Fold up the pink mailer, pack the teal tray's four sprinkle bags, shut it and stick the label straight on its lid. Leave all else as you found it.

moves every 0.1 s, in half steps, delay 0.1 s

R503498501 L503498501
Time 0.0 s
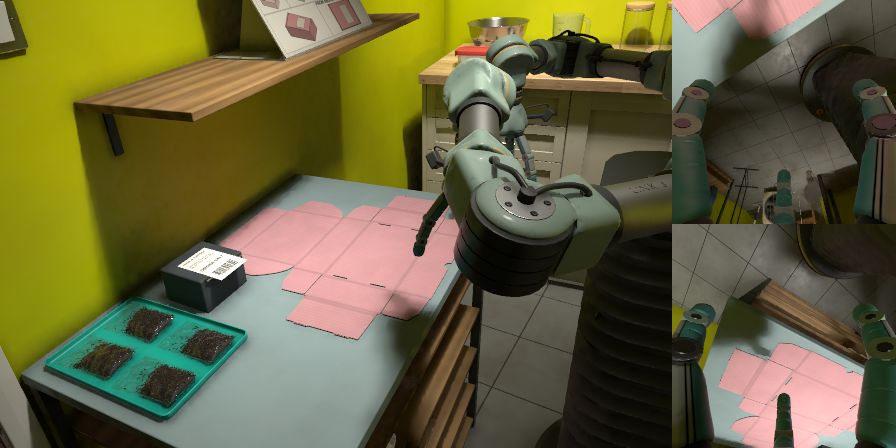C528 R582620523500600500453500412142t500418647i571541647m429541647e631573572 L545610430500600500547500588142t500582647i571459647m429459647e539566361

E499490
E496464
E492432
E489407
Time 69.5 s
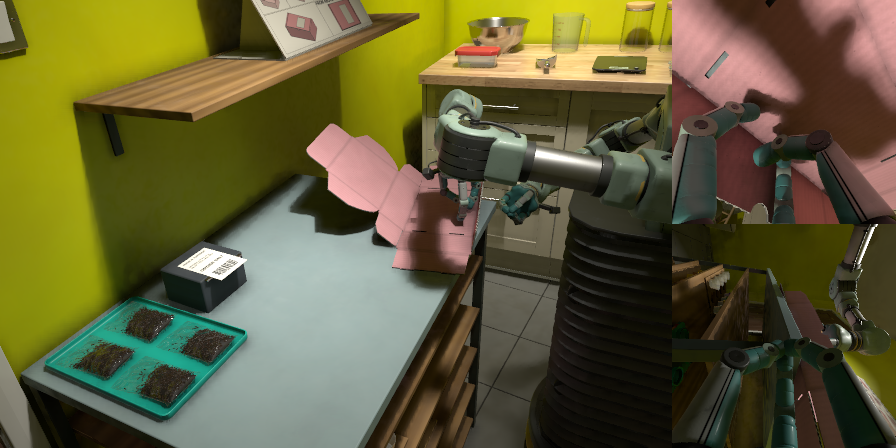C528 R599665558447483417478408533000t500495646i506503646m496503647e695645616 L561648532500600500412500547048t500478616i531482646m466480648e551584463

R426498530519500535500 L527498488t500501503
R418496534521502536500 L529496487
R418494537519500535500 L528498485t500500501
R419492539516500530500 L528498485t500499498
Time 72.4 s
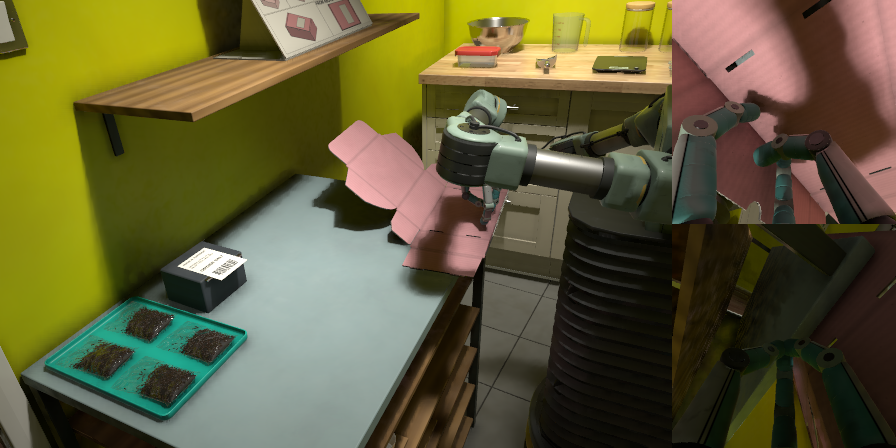C528 R565664573454480414509402518000t500495646i506503646m496503647e656649606 L570647525500600499408500539048t500478616i531482646m466480648e550584459

L454486481501460502500
L465490478501458502500t500500502
L474492476501458502500t500501502
L480494475500458500500t500501502
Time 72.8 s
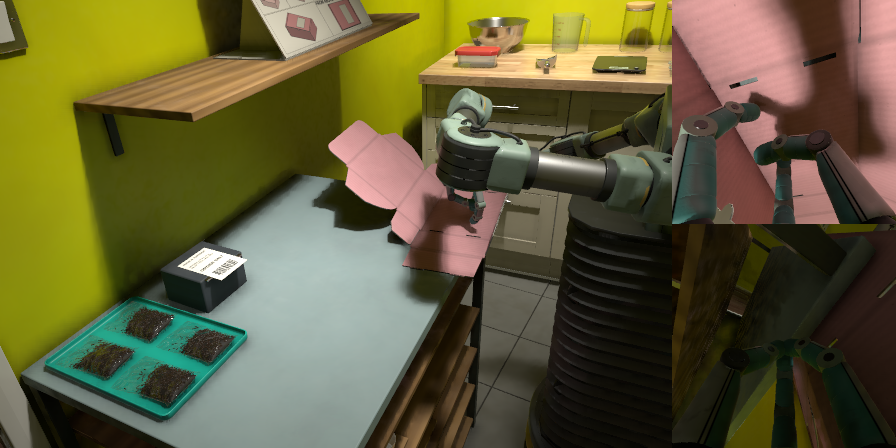C528 R565664573454480414509402518000t500495646i506503646m496503647e656649606 L562645521500600500401500511048t500478618i531482646m466480648e549584452

L483496473500460500500
L488498473500460500500t500499498
L489496474500460500500t500499497
L490496476500458500500
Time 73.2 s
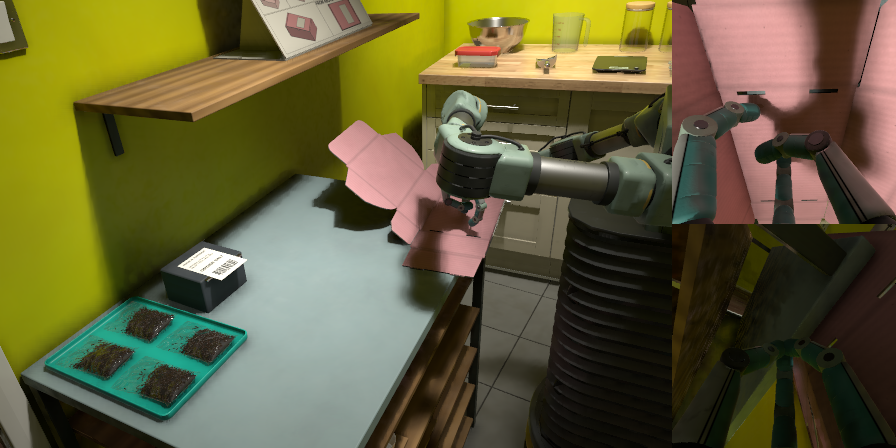C528 R565664573454480414509402518000t500495646i506503646m496503647e656649606 L559645516500600500401500486048t500478617i531482646m466480648e548585447

L489494479500458500500
L487496480501458502500t500500501
L485498476501458502500
L486500473500458500500t500501502
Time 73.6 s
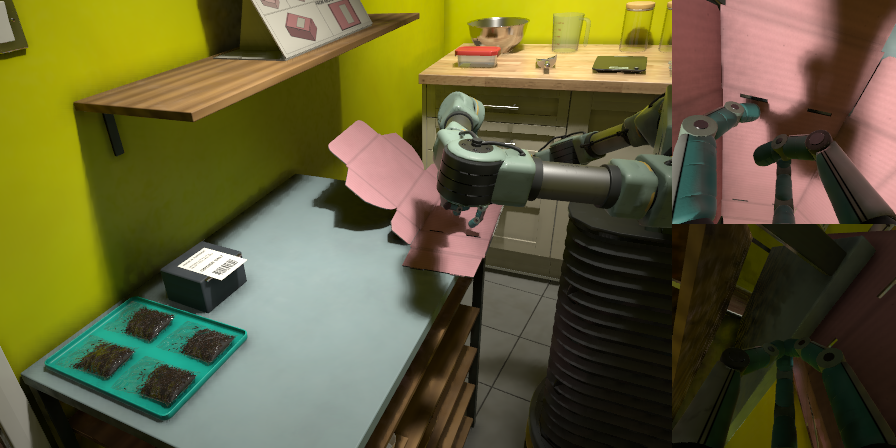C528 R565664573454480414509402518000t500495646i506503646m496503647e656649606 L556644513500600500408500460048t500478617i531482646m466480648e548586443

L485500472500460500500t500501502
L484498470500460500500t500501502
L482496466502460499500t500500501
L479496461505460497500t500499497
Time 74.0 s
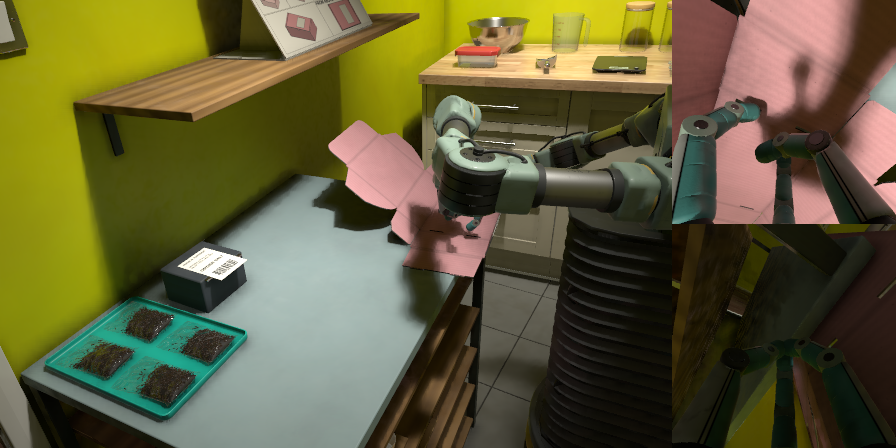C528 R565664573454480414509402518000t500495646i506503646m496503647e656649606 L554644508500600500419500441048t500479619i531482646m466480648e548587439

L475498452510462493500
L470502443513462491500
L464504436515464490500
L459506431515464490500
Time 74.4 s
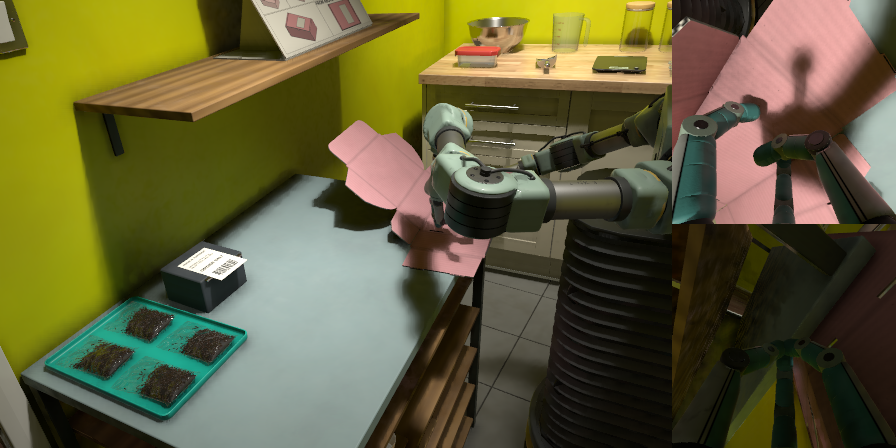C528 R565664573454480414509402518000t500495646i506503646m496503647e656649606 L549645500504600506436507423048t500478616i531482646m466480648e548591428

L456504426515464490500t500501501
L460504428513468491500t500501502
L466504439510474493500
L478504458506482494500t500500502
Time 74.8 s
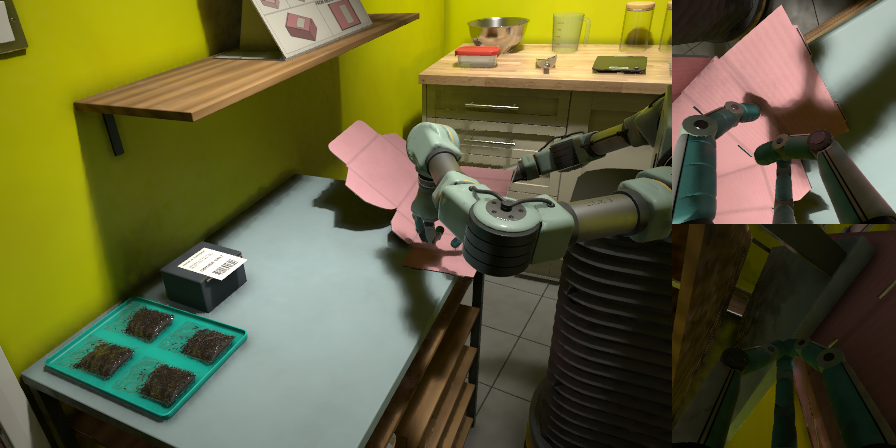C528 R565664573454480414509402518000t500495646i506503646m496503647e656649606 L541646488507598517455518413048t500479617i531482646m466480648e551596412

Lt500500502
Lt500500501
Lt500500497
L502498499t500500496
hold
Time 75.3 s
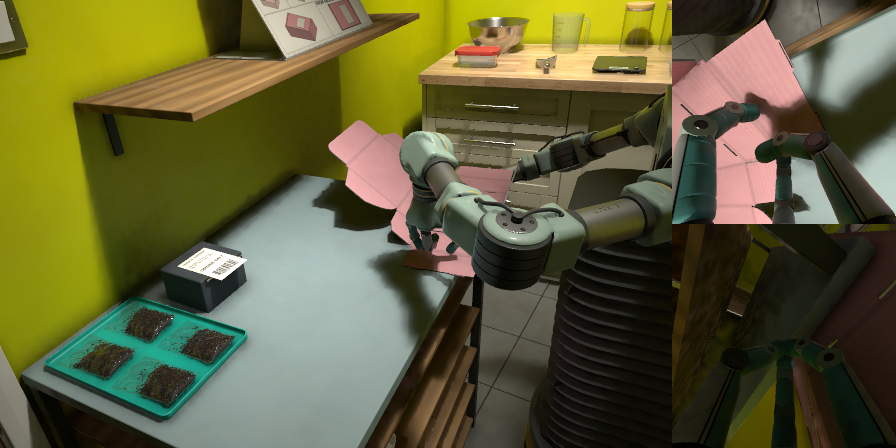C528 R565664573454480414509402518000t500495646i506503646m496503647e656649606 L539647484508598519460521411048t500479617i531482646m466480648e553598406

R505496497 Lt500500498
R507496496 L505496497 B502500500
R512496493 L511496494 B505500500
R516498492 L516498492t500500501 B508499500
R519498490 L519500490 B510499500
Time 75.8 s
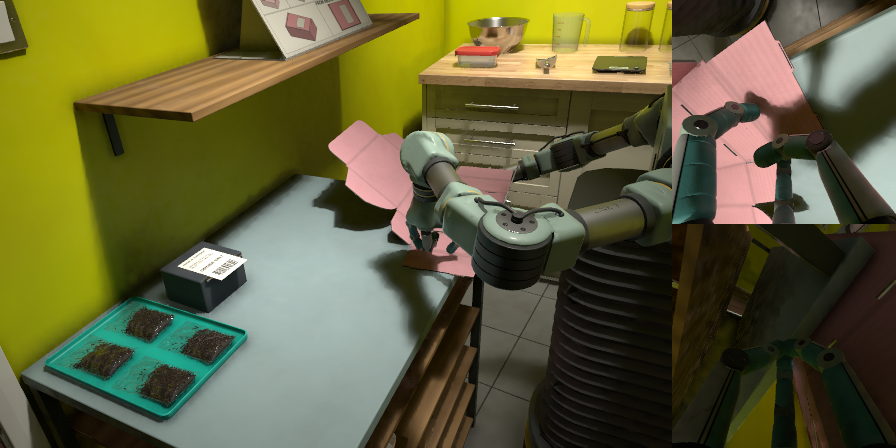C528 R565664573454480414509402518000t500495646i506503646m496503647e656649607 L539646484508598519460521411048t500479615i531482646m466480648e553598406

R525498487 L525498487t500500502 B511499500
R529498482 L529496482t500500502 B513499500
R533496480 L533496480t500500502 B514499500
R533496480 L533498480t500500502 B515500500
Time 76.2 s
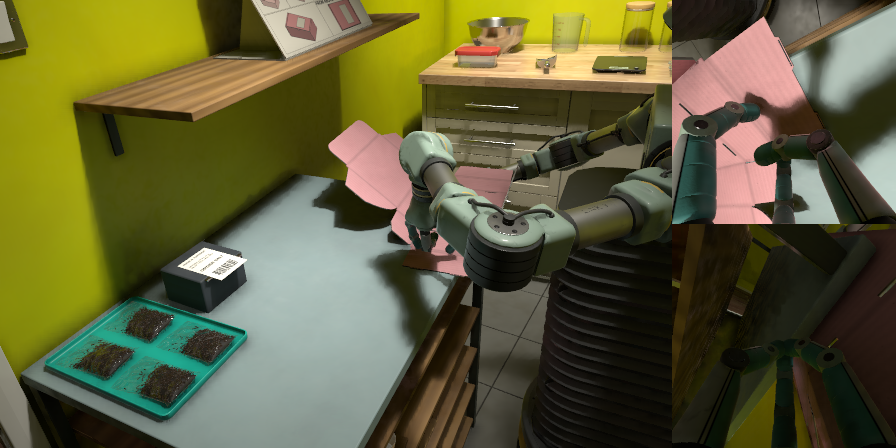C528 R565664573454480414509402518000t500495646i506503646m496503647e657650612 L538647484508598519460520410048t500479617i531482646m466480648e550598406

R534498480 L533498480 B515499500
R533498478 L532498479t500500498 B515499500
R533498480 L534496482 B515499500
R531496481 L534496482 B514499500
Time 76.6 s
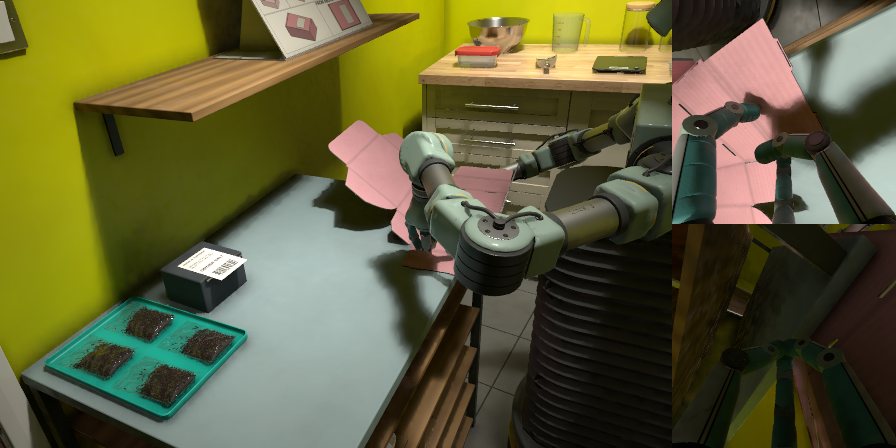C528 R565664573454480414509402518000t500495646i506503646m496503647e658651618 L538646484508598519460520411048t500479617i531482646m466480648e546599405

R528496485 L529498482 B513499500
R527498486 L526498484t500500501 B511500500
R523496488 L522498486 B509500500
R517498489 L518498491t500500502 B506499500
